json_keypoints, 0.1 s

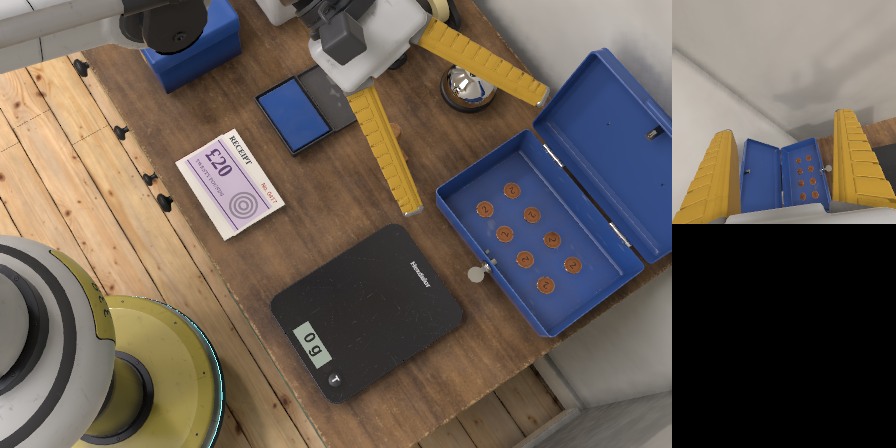R 551 -225 428, 29 -82 -50, -91 -8 -40, 111. Camera 302 -364 1022, 18 24 -95, 84 -55 2
{"arm": {"points": [516.7, -127.2, 487.5, 611.1, -220.3, 454.1, 491.5, -230.5, 401.6]}}

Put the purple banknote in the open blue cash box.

{"arm": {"points": [516.8, -127.1, 481.5, 611.1, -220.3, 448.1, 491.5, -230.5, 395.6]}}
